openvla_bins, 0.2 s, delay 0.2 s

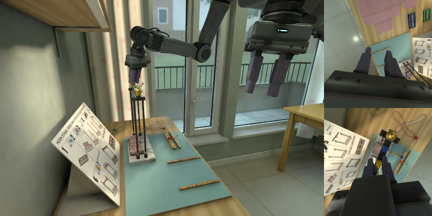R -139 -135 809, -21 85 49, 67 -24 70, 21. L 208 -40 343, -13 96 24, -96 -18 21, 34. Base. Camera 472, -2 -95 -30

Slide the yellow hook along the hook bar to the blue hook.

128 132 128 129 138 132 57 128 128 128 128 128 128 92 128 128 128
